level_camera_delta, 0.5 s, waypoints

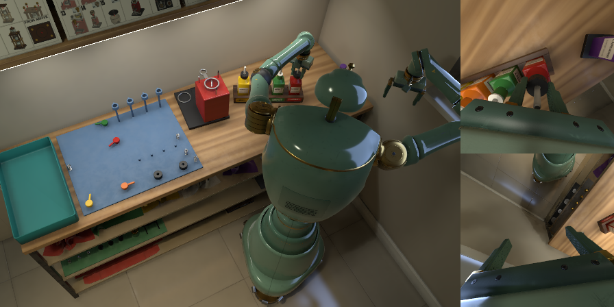R 744 1266 1128, 0 100 0, -95 0 32, 110. L 392 1487 1464, 0 100 0, 87 -1 -50, 38. Base. Camera 2451, 3 83 55, 100 -4 0

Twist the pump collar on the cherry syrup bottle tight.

R499500500 L500501500501559500493 B500500500
